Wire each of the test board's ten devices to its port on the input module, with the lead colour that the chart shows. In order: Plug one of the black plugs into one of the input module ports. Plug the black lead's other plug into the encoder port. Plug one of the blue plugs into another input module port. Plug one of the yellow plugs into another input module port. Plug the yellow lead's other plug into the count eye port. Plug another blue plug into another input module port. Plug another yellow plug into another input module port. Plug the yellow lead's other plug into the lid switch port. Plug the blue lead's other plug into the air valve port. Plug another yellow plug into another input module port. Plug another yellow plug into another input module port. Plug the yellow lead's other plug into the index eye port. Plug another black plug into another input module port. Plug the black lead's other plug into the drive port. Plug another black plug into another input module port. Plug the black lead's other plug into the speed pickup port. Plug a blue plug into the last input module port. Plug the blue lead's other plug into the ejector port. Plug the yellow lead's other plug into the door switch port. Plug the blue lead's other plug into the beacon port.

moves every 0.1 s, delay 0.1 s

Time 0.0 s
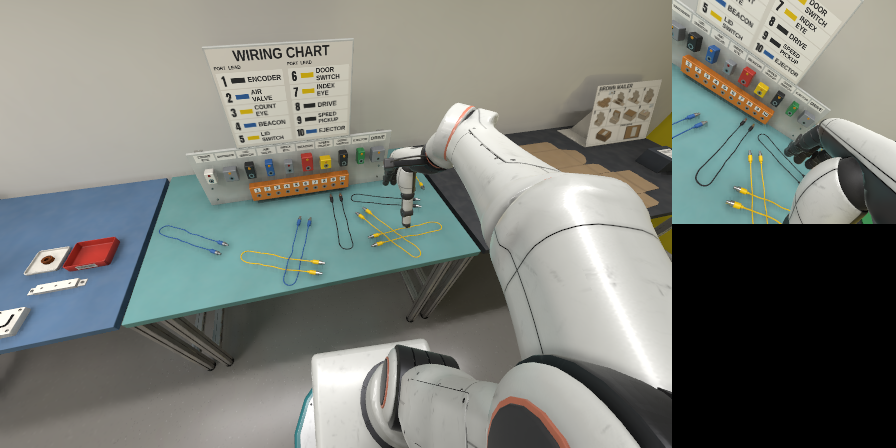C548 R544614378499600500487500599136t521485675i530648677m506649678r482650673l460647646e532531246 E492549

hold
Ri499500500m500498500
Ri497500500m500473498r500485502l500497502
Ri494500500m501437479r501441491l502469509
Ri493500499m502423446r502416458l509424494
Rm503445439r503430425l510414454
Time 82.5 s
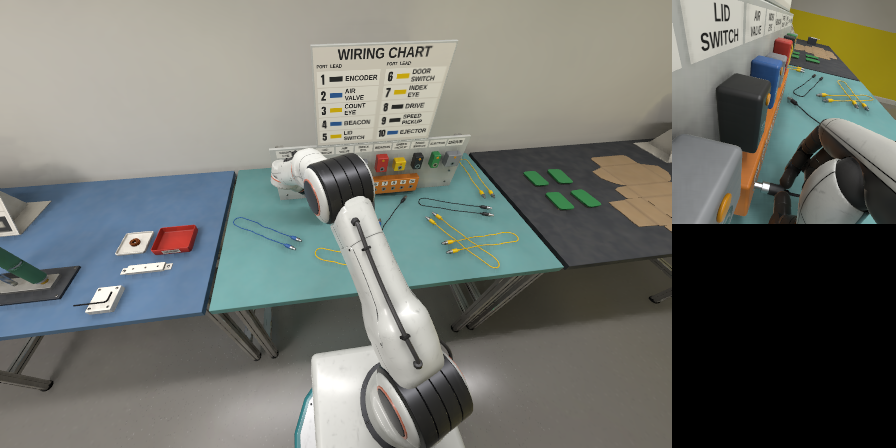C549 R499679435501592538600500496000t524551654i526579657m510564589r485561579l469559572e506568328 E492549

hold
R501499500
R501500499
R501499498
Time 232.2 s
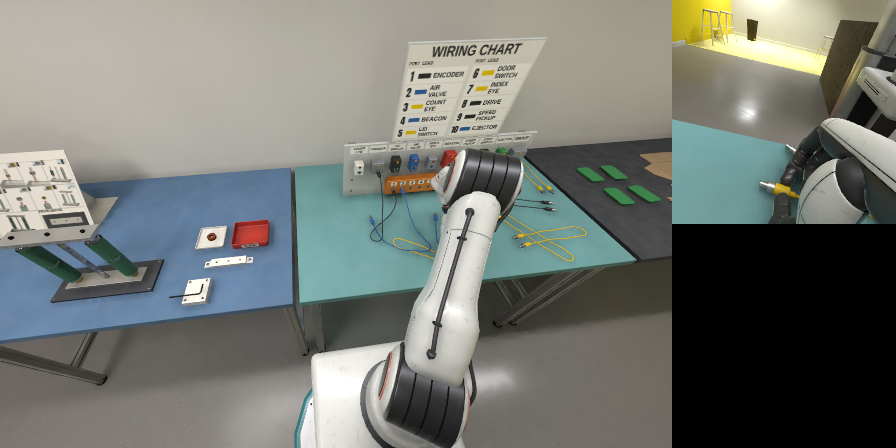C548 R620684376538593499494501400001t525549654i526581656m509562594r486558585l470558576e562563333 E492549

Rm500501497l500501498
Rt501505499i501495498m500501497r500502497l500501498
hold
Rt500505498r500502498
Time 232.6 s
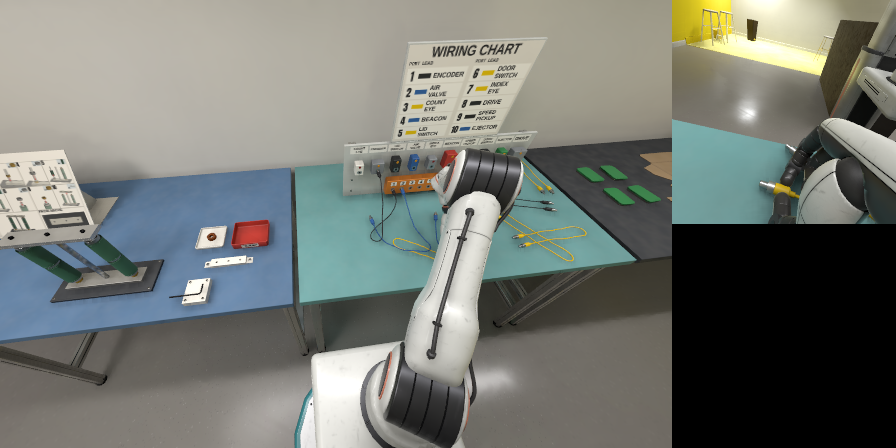C548 R620684375538593499494501400001t525550654i526580656m509563591r486559582l469559574e562563333 E492549

Rm500500499r499502498l500500499
hold
hold
hold
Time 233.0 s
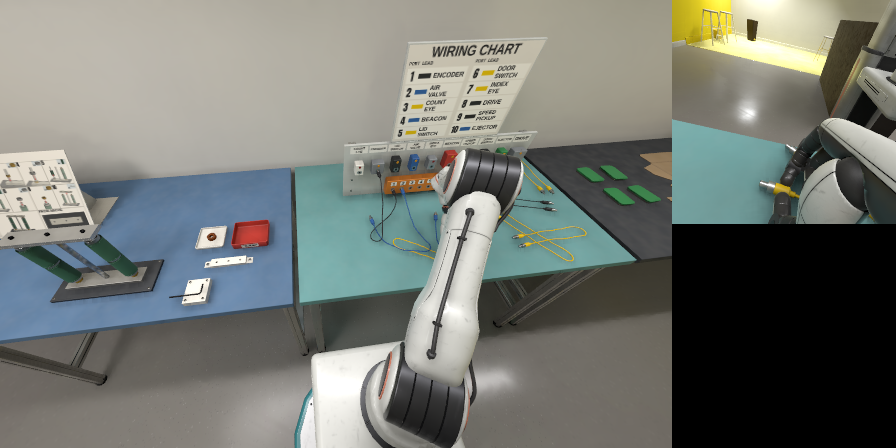C548 R620684375538593499494501400001t525550654i526580656m509564589r485561579l469559572e562563333 E492549

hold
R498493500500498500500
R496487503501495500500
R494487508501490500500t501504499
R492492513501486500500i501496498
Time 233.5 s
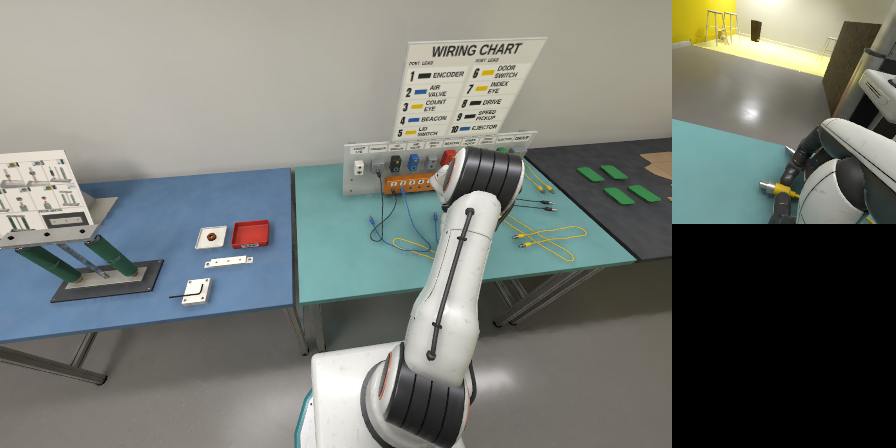C548 R619681376538593501498502400001t525550654i526580657m509564589r485561579l469559572e561561332 E492549

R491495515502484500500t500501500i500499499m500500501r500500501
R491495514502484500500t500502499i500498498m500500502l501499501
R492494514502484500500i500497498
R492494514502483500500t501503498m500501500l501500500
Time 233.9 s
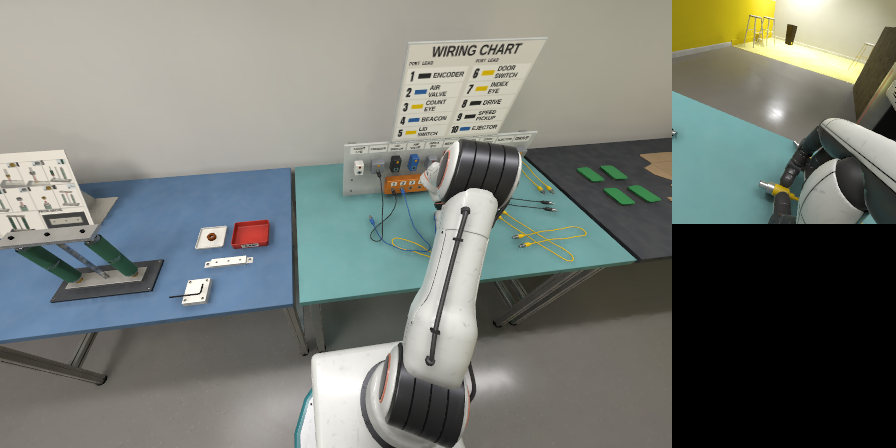C548 R616679383536593511521504402000t525550654i526580656m509564590r485561580l469559573e556556330 E492549

R492494514502483500500t501504498i501496498m500500499r500500499
R492495515502484501500i501495498
R490495516502484502500m500500499
R488497516502484502500t500505499r500501499
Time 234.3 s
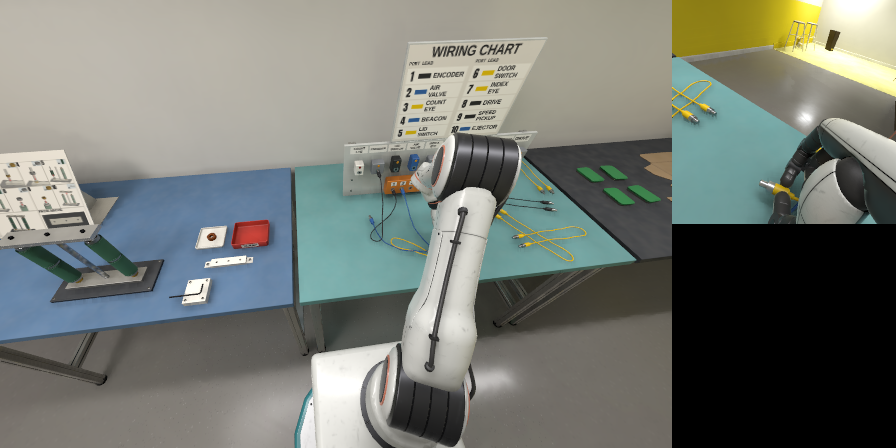C548 R612677392530592524548507412000t525550654i526580656m509564590r486561580l469559573e551551326 E492549

R487497519502484503500i501494498
R486498521502484504500t500506498
R487497522502484504500
R487498521502483503500
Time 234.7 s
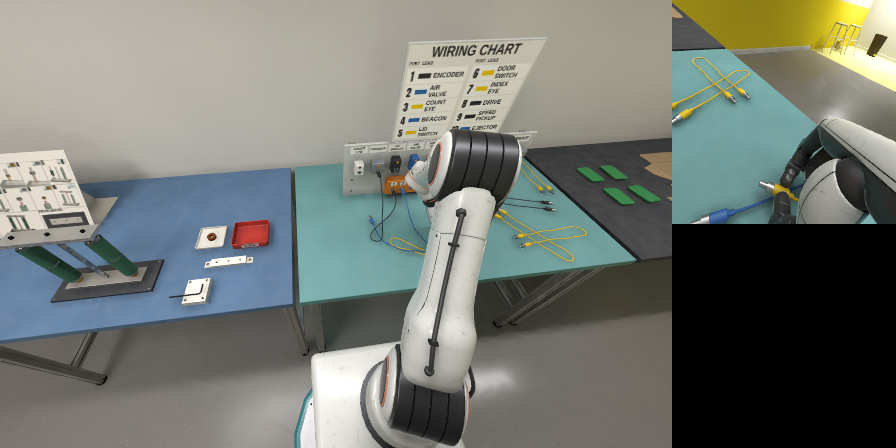C548 R605676402519593532567511427000t525551655i526579657m509564589r486561580l469559572e549549324 E492549

R487498521502483504500
R487498521502484504500
R488497521502484504500
R488497520502484504500
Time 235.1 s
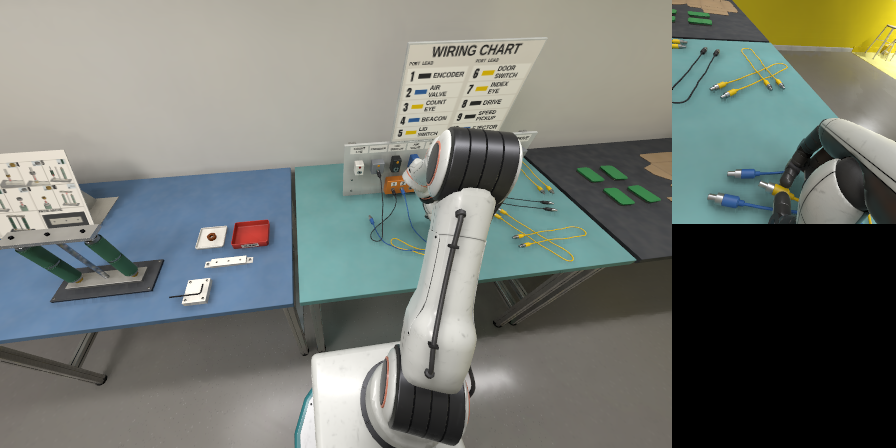C548 R599676412505593537583517446000t525551655i526579657m509564589r486561580l469559572e548548323 E492549

R488497520502484504500
R488497521502484504500
R488498521502484504500
R489498521502483504500
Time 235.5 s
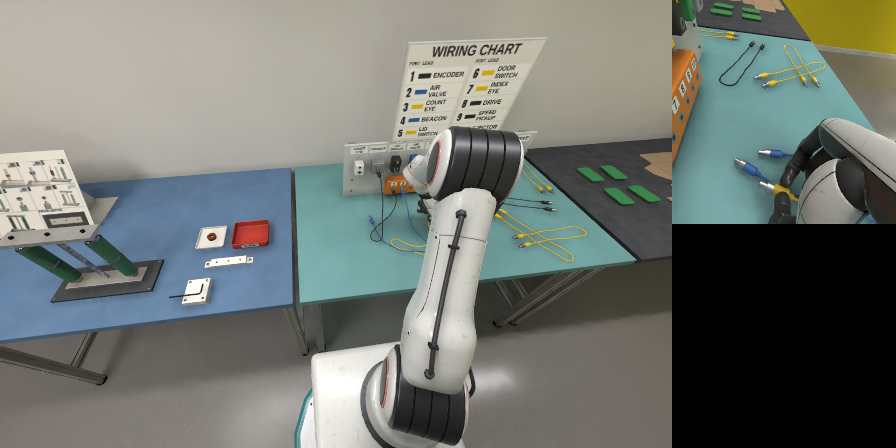C548 R593675422491592538592522468000t525551655i526579657m509564589r486561580l469559572e548548323 E492549

R489497522502483504500
R490497523502484504500
R490498526502485504500
R491499527502487504500
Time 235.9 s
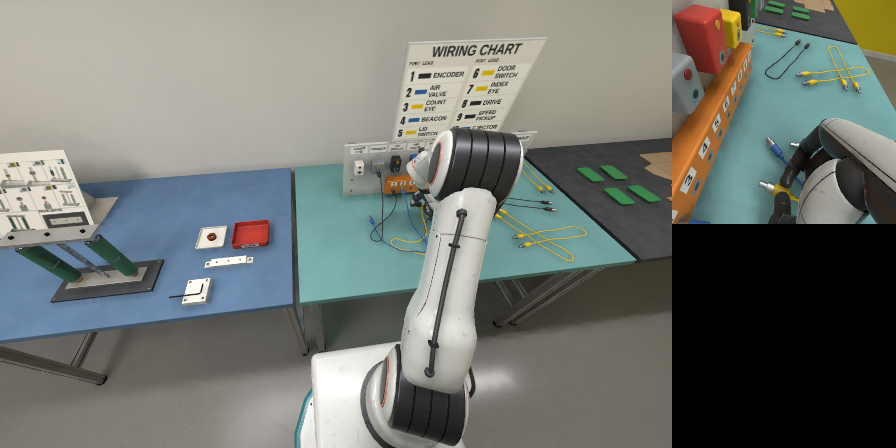C548 R588675431478591536596527490000t525551655i526579657m509564589r486561580l469559572e549549324 E492549

R494498524502493502500
R497498519501498501500
R498499514t501505498i501495497
R499500509t501506498
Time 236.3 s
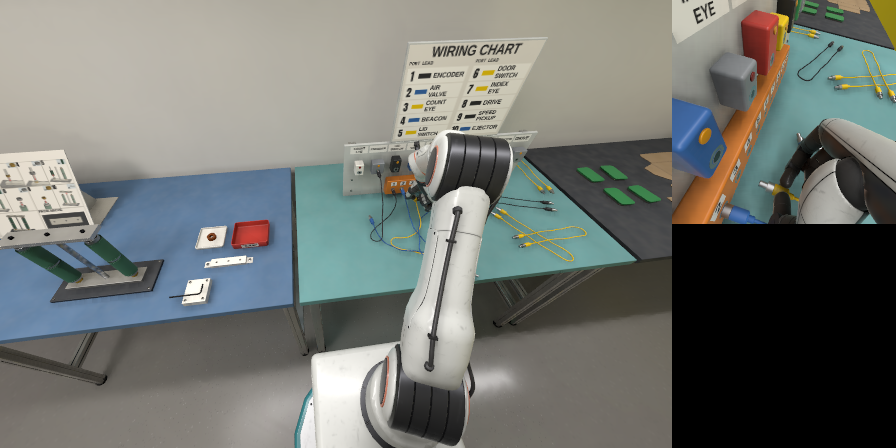C548 R584674441471590533595530502000t525551655i526579657m509564589r486561580l469559572e550553329 E492549

R499499505t501505498
R499498504501500500500t500503499i500497499
R499499503m500499502r500499502l501499502
R499500502m500499504r500498503l501499503
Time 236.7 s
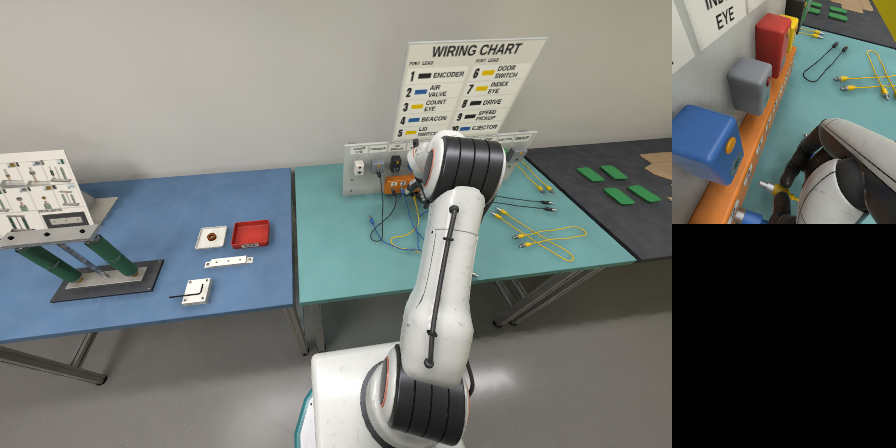C548 R584674445471589534595531502000t525551655i526579657m509564589r486561580l469559572e550556331 E492549

Rm500499504r500498503
Rr500499502
R500498499
hold
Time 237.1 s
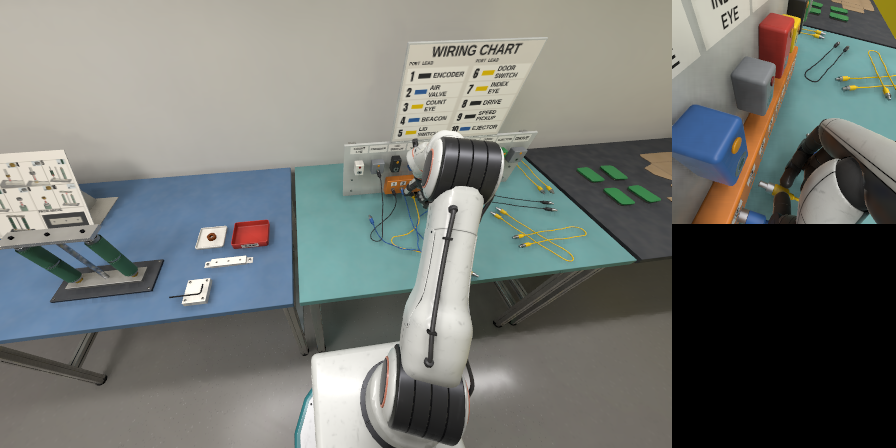C548 R584675446471589534595531502000t525551655i526580657m509563593r486559583l469558575e550556331 E492549

hold
Rm500500502r500500501l501499501
hold
hold
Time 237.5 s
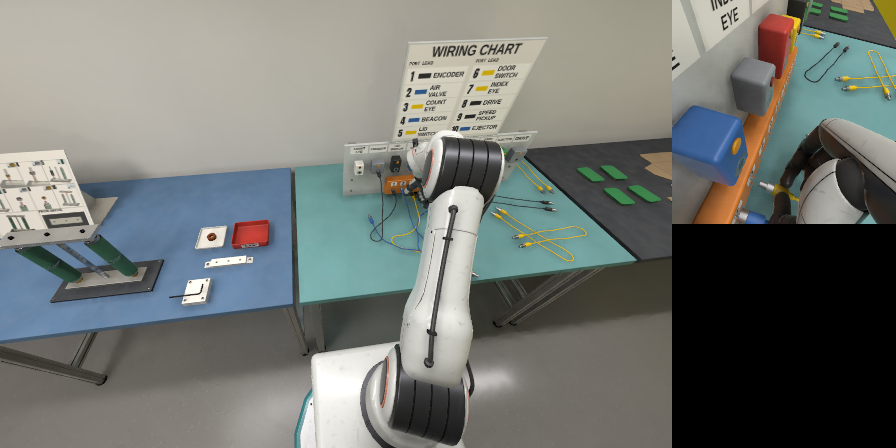C548 R584675446471589534595531502000t525551655i526580657m509562594r486559584l470557576e550556331 E492549

hold
hold
hold
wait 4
R500498500500499500500
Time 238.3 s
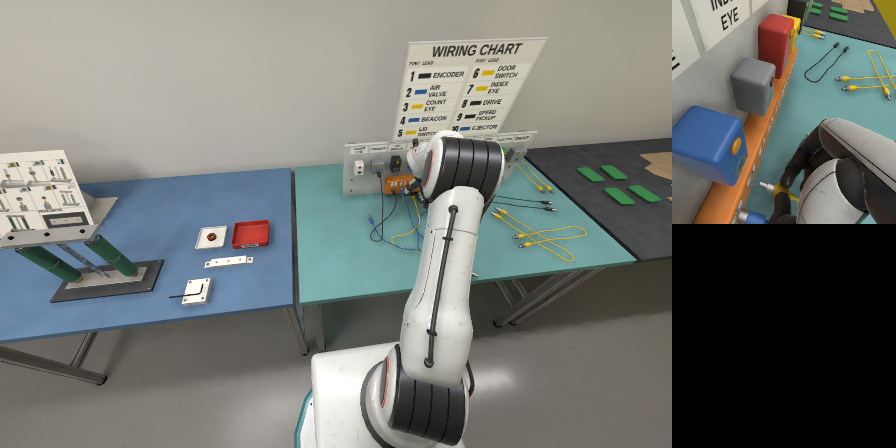C548 R584674446471589534595531502000t525551655i526580657m509562595r486559584l470557576e550556331 E492549

R500496501499497500500
R501496501499496500500
R501497500499496500500
R500497500498497500500
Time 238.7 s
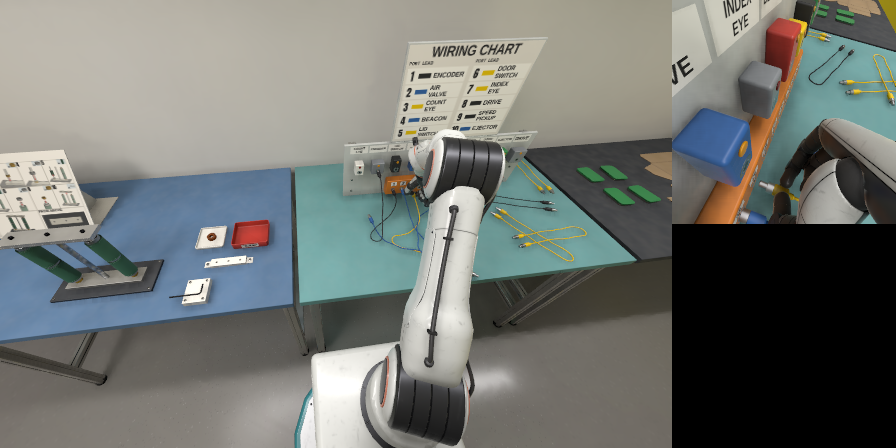C548 R584674446469590531595531507000t525551655i526580657m509562595r486559584l470557576e551556331 E492549

R500496500498497500500
R500497501
R501498502
hold
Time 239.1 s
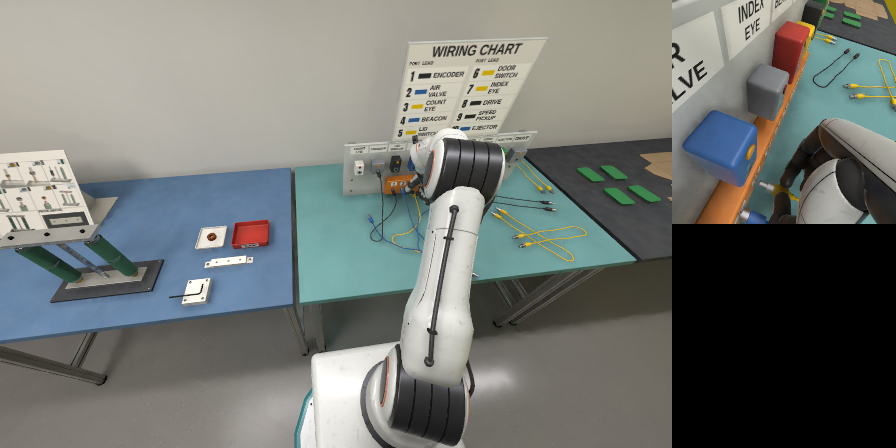C548 R584673447468590528595531509000t525551655i526580657m509562595r486559584l470557576e551557332 E492549

hold
hold
hold
hold
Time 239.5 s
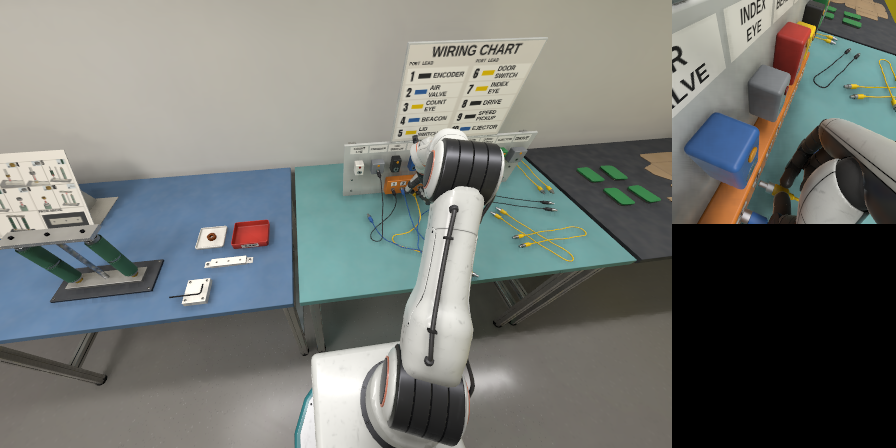C548 R584673447468590529595531508000t525551655i526580657m509562595r486559584l470557576e551557332 E492549

hold
hold
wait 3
R499499500
R499499501
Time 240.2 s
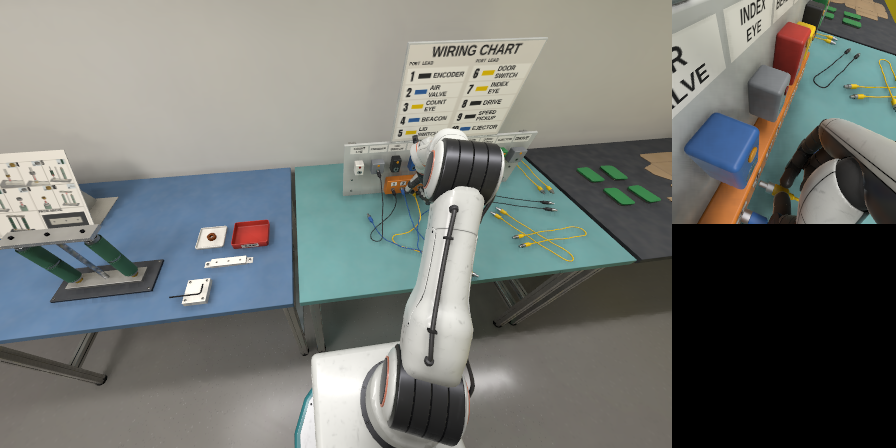C548 R584673447468590529595531508000t525551655i526580657m509562595r486559584l470557576e551557332 E492549

R500499501500499499500
R500499501
R499499500500500500500
R499499500
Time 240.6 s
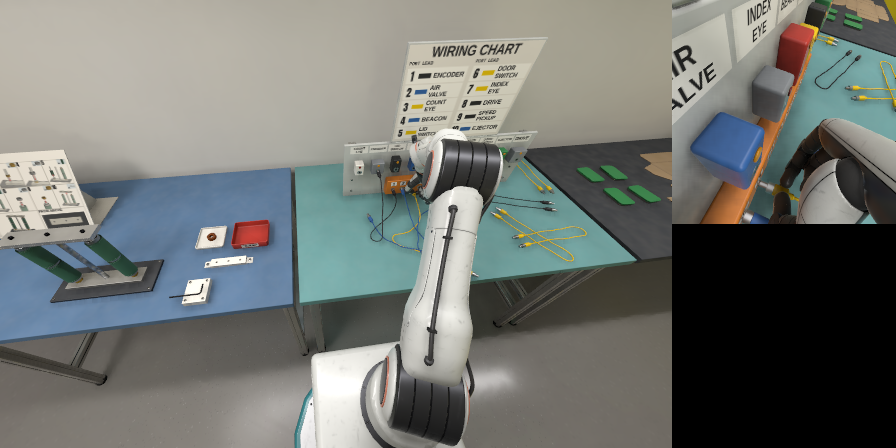C548 R584673448468591528595530509000t525551655i526580657m509562595r486559584l470557576e551558333 E492549

hold
R500499500
R500499500
R500499500
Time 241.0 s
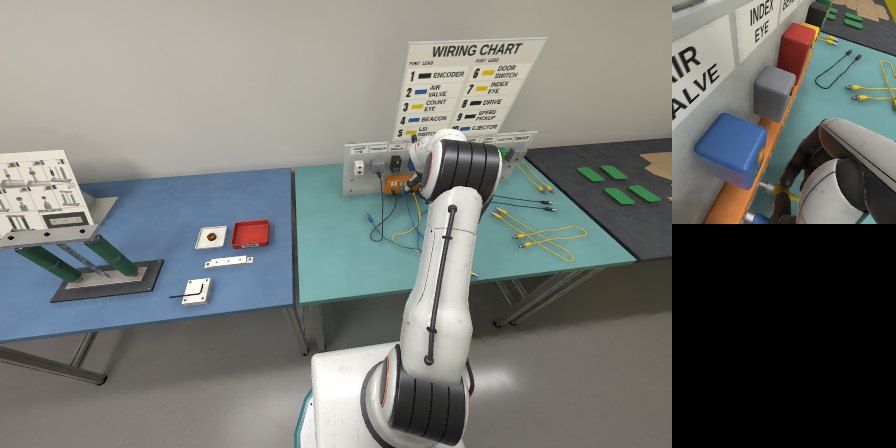C548 R584673448468591528595530509000t525551655i526580657m509562595r486559584l470557576e551558333 E492549

R500499501
hold
R499499501
hold
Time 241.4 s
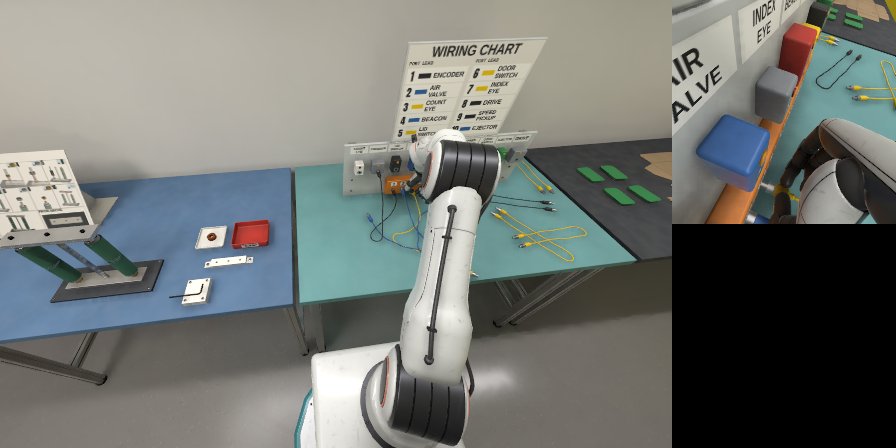C548 R584673449468591528595530509000t524551655i526580657m509562595r486559584l470557576e551558333 E492549

R500499499t502503499i501497498
R500499498m500500499r500500499l500501500
Rl500501499
Rt501503499m500500498
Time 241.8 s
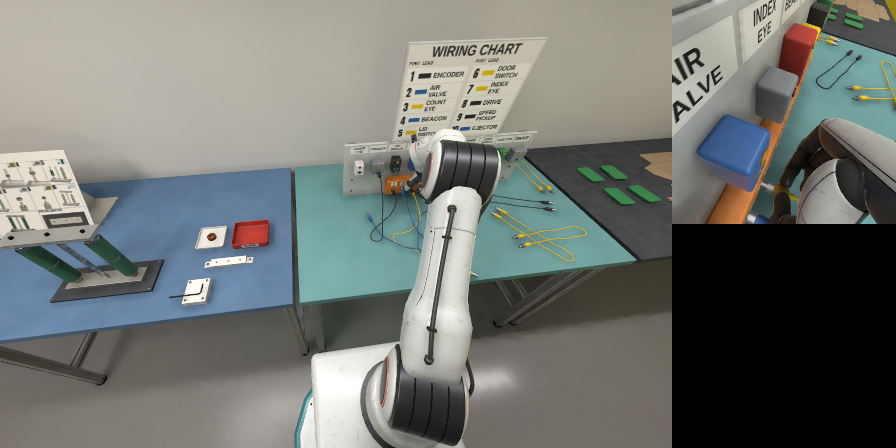C548 R584673449468591528595530509000t525551655i526579657m509563595r486559584l470558576e551558333 E492549

hold
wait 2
R499498499m500500501
Rt501505498i501495498m500501499r499501498l500500499
Ri501495497m500501498r499501497l500501498
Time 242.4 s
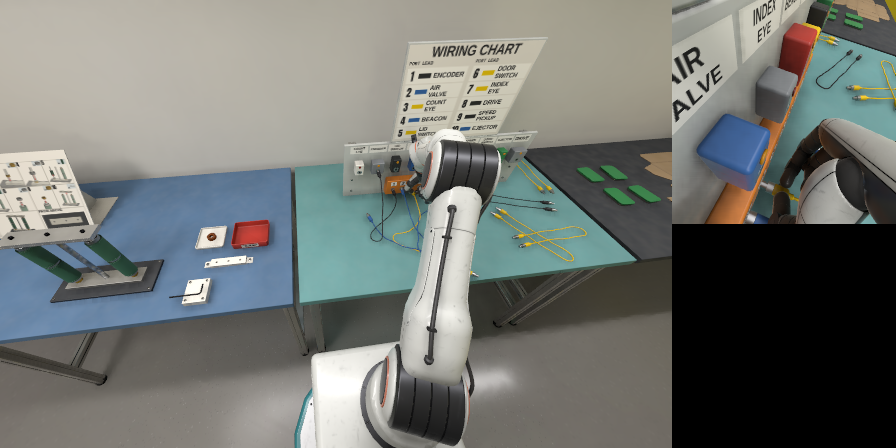C548 R584673449468591528595530509000t525551655i526579657m509563593r486559583l470558575e551558333 E492549

R500499500t501506497i501494497m500501497l500501498
Rm500500497r500501498l500501498
R500499501t501507497m500500498r500501498
R499499501t501508497i501492497
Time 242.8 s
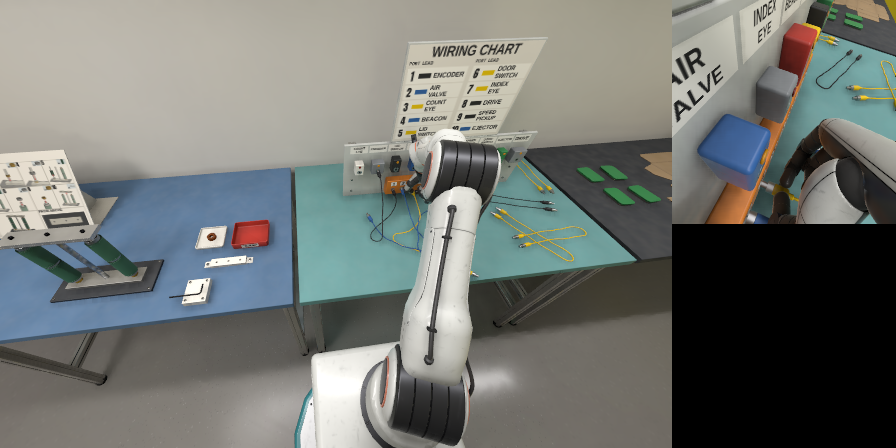C548 R584673449468591528595530509000t525551655i526579657m509564590r486560580l469559573e551558333 E492549

R499499501t501509496i501491496
Rt502510496i502490495
R500499501t502511495i502489494
R499499502t502512494i502488493
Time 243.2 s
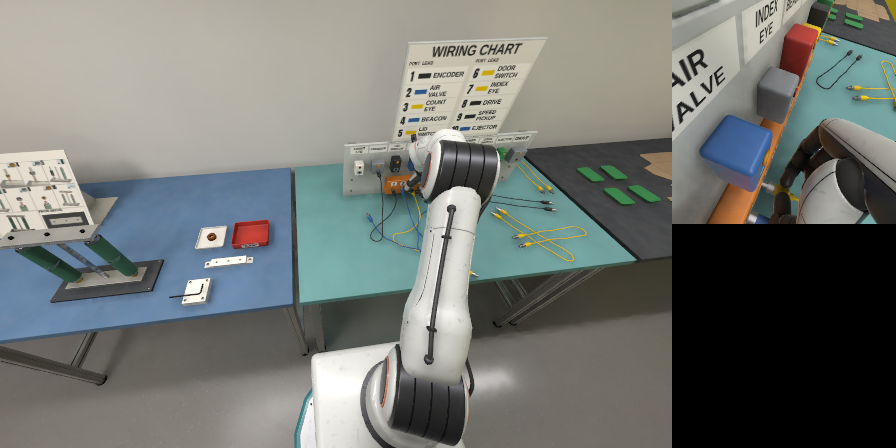C548 R584673449468591528595530509000t525551655i526579657m509564589r486561580l469559572e551559334 E492549

hold
R499499501
R499499501
R499499502
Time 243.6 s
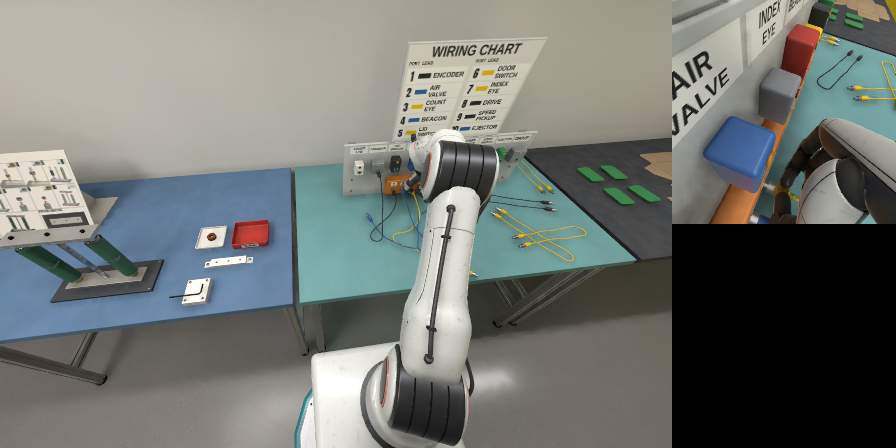C548 R584673450468591528595530509000t524551655i526579657m509564589r486561580l469559572e551559334 E492549

hold
R500499499
hold
hold
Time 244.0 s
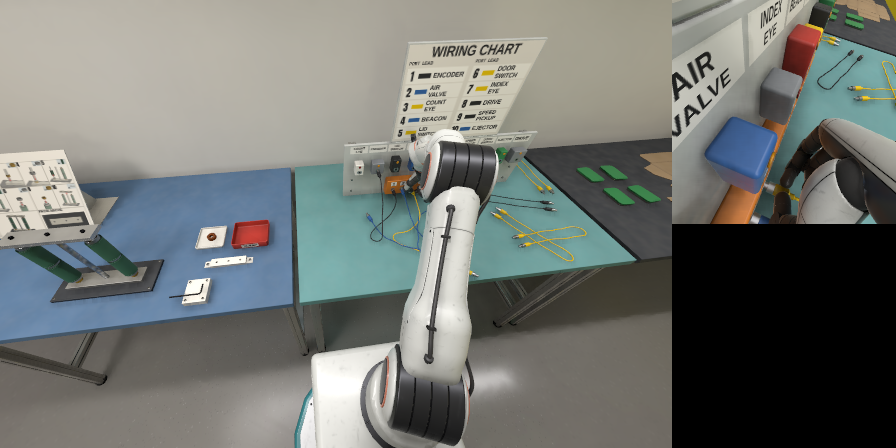C548 R584673450468591528595530509000t524551655i526579657m509564589r486561580l469559572e551559334 E492549

R499499499
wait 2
Rt502510495i502490494r500501499
Rt502507497i501493496m500501499
Rt502508497i501492496
hold
Rt502508496i502492495
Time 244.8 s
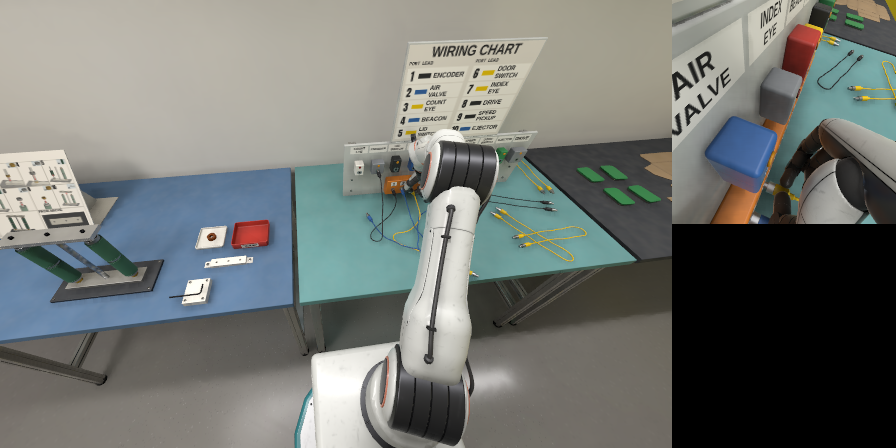C548 R584673450468591528595530509000t525551655i526579657m509564588r486561579l469559572e551559334 E492549

hold
R500499500
R499498501t502509496i501491495
R499498502t502511495i502489494
R499499502t503513494i503487493
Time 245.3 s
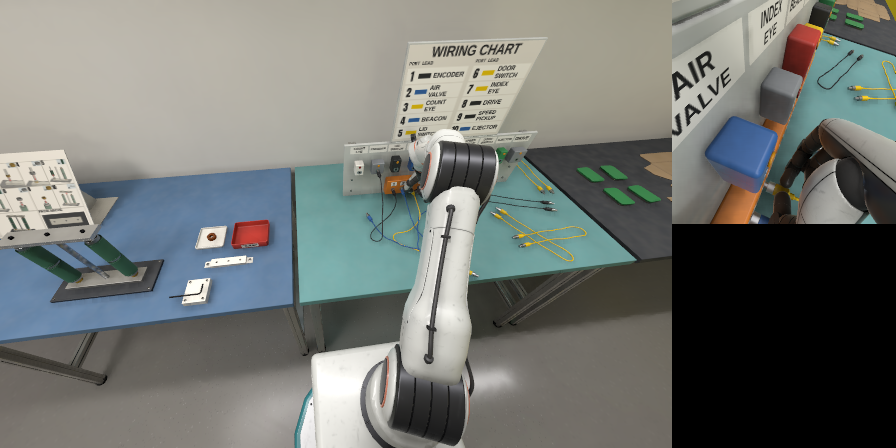C548 R584673450468591528595530509000t524551655i526579657m509564588r486561579l469559572e551559334 E492549

R499499503t503515493i503486492
R499497503t503516492i502484490
R499497504t504518491i502482489
R499497504i504483490
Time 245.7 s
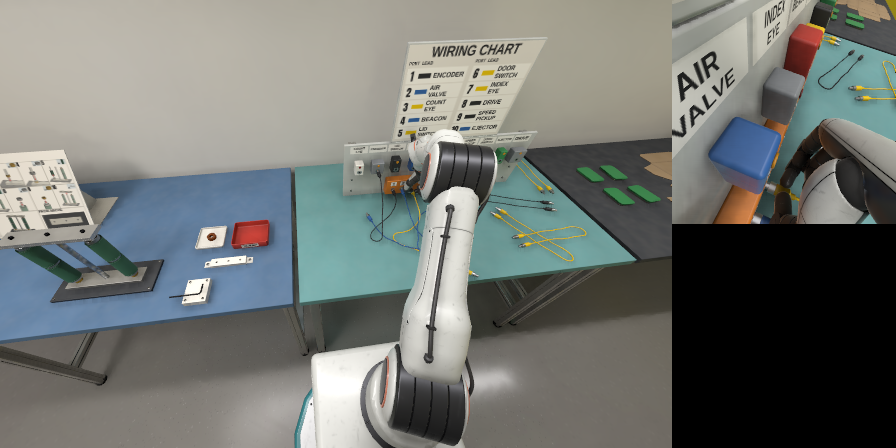C548 R583673451468591528595531509000t524551655i526579657m509564588r486561579l469559572e551560335 E492549

R498497505
R498497505i501482489
R498498504
R498498505
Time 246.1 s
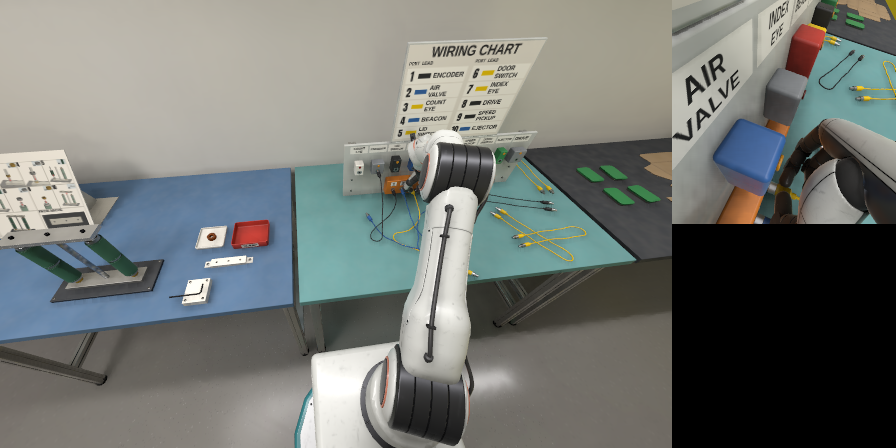C548 R584673452468591528595531509000t524552655i529579657m509564588r486561579l469559572e551560335 E492549

hold
hold
hold
hold
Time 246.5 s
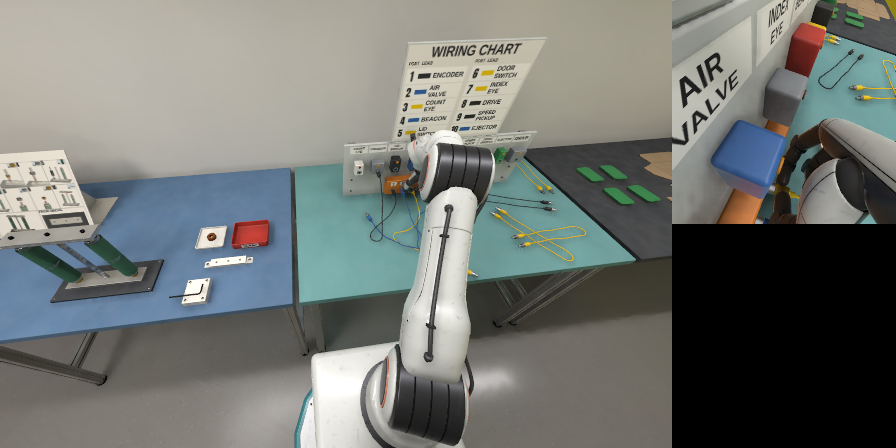C548 R584674452468591528595531508000t525552655i532579657m509564588r486561579l469559572e551561336 E492549

Rt505517491i498481488
hold
hold
Rt507518491i502482490
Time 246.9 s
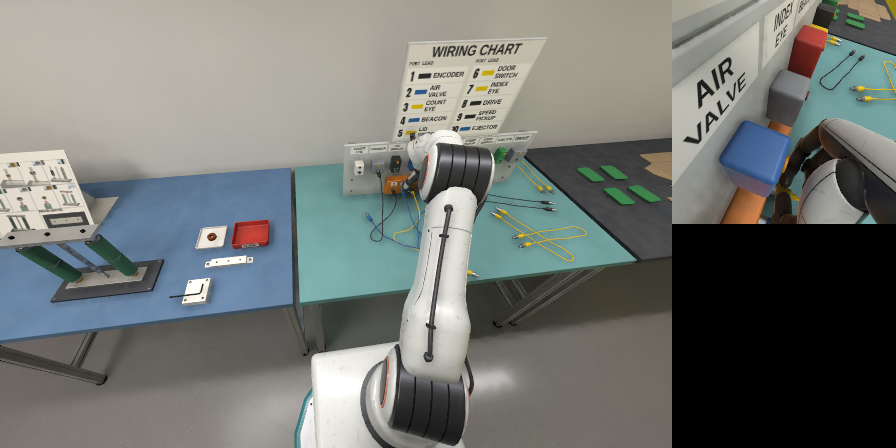C548 R583673452468591528595530508000t523552655i527579657m509564588r486561579l469559572e551561336 E492549

hold
hold
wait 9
R499498500
R499497499
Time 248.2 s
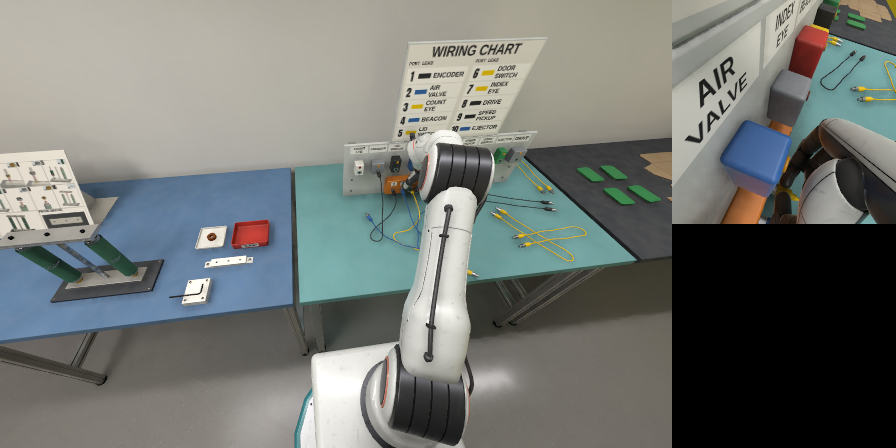C548 R583673452468591528595530509000t524552655i526579657m509564588r486561579l469559572e551561335 E492549

R499497498
hold
R500498497
hold
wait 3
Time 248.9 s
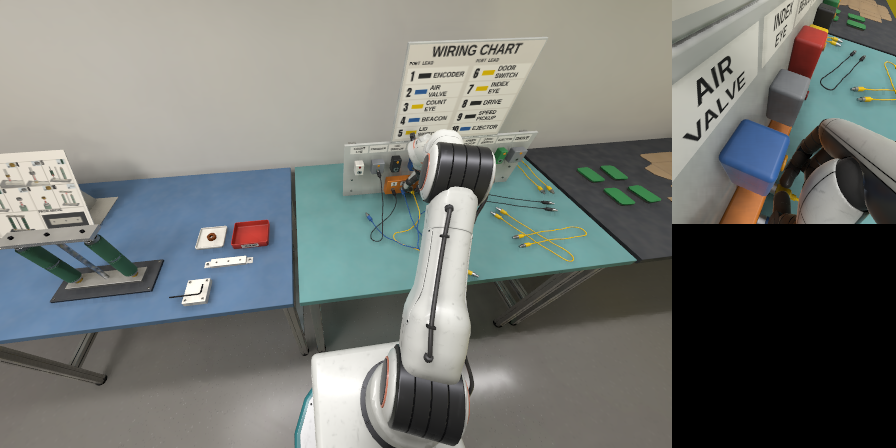C548 R583673452468591528595530509000t525552655i526579657m509564588r486561579l469559572e551560335 E492549

hold
hold
R500499499
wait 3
Rt504511494i502490494
Rt500502499i500498499
Rt500499500i500501500
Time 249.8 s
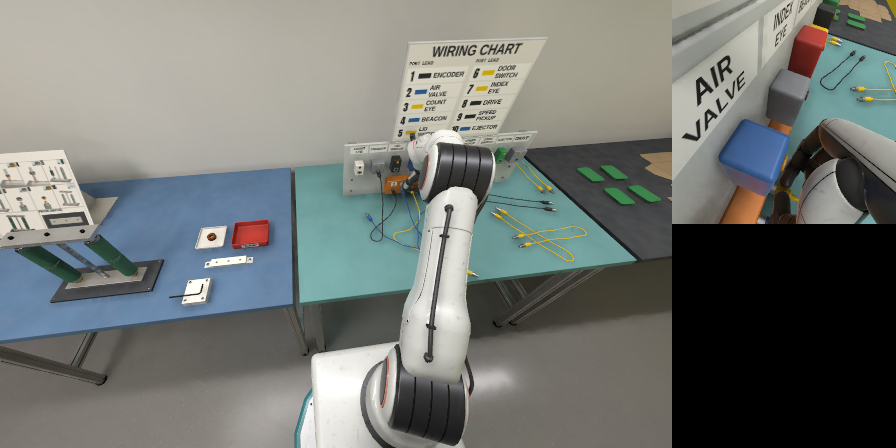C548 R583673452468591528595530509000t525551655i526579657m509564588r486561579l469559572e551561335 E492549

Rt500498500i500502500
Rt500498500i500502500
Rt500497500i499503500
Rt500493500i499508500m500499505r500498503l501498503
Rt500493499i499509499m500499508r500498505l500499505
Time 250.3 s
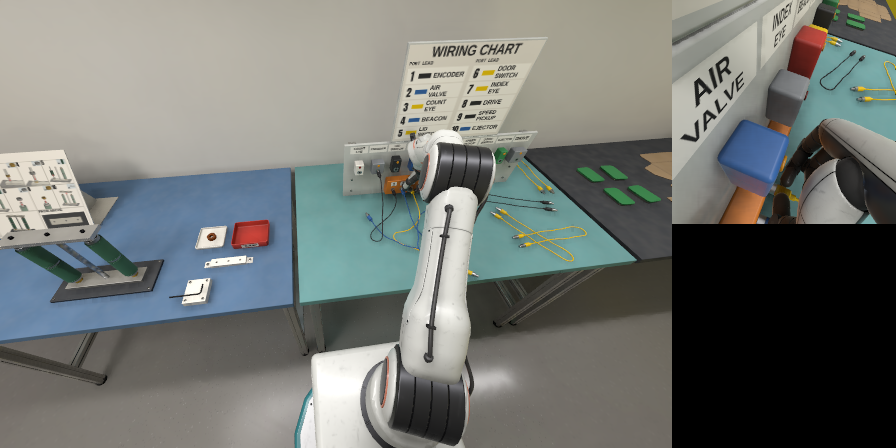C548 R583673452468591528595530509006t525547655i525584657m509564590r486561580l469559573e551561335 E492549

Rm500499508r500497510l501498508
Rt500499500m499500509l501498506
Rm499499508r500500505l500500504
Rm500499507r500500503l500500502
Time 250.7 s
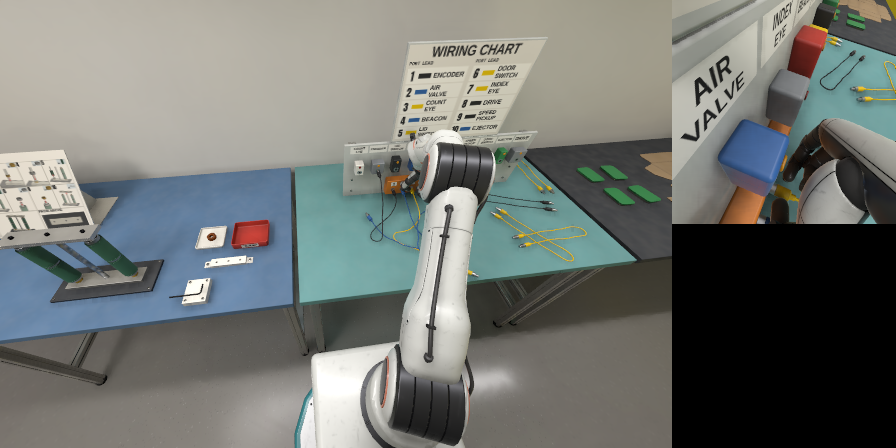C548 R583673452468591528595530509013t525542655i525591657m509563600r486558589l469556581e551560335 E492549

Rm500500503r500500503l501500502
Rm500500502l501499503
Rr500499502
hold
hold
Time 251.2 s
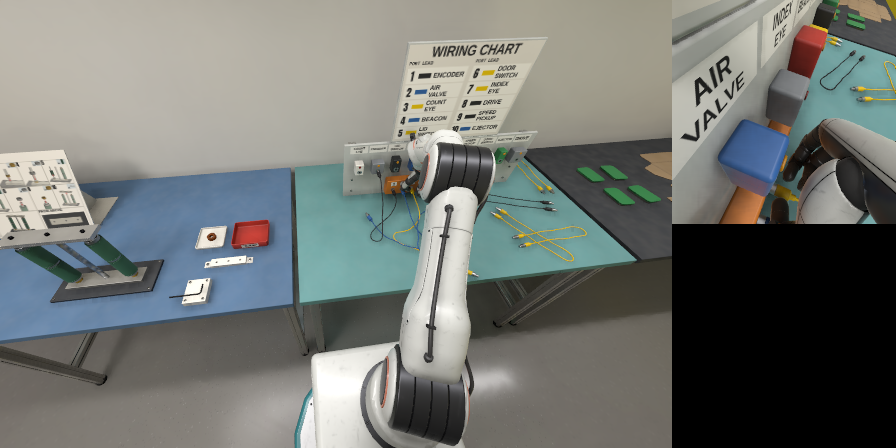C548 R583673452468591528595530509012t525543655i525591657m509562605r486557593l470556584e551560335 E492549

R500488494
R502478487500501500500
R505476475501505498500
R506483464501510496500
